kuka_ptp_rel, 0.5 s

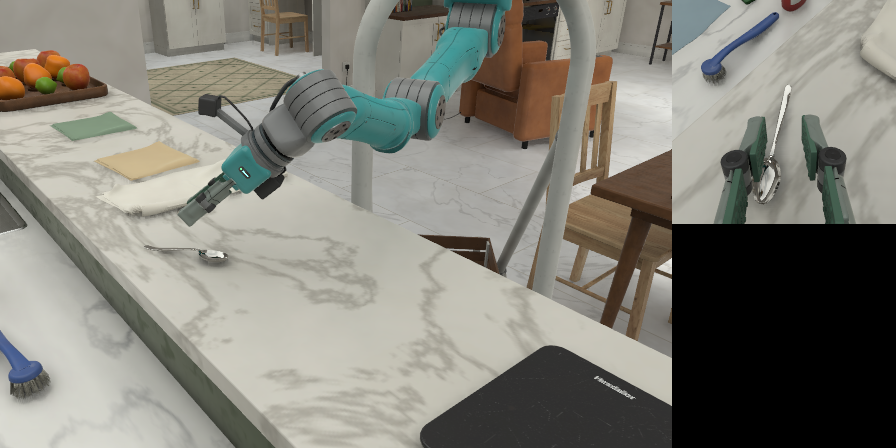R joints 19 74 36 -47 -90 -117, 1077 -450 1123, -1 -76 -64, -100 2 0, 28. Camera 1837 -177 1479, -89 -9 -44, -10 100 0

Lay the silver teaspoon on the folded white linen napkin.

PTP_REL {A1 1.86, A2 0.18, A3 -6.58, A4 0.71, A5 6.88, A6 2.57}
GRIP(25.4)
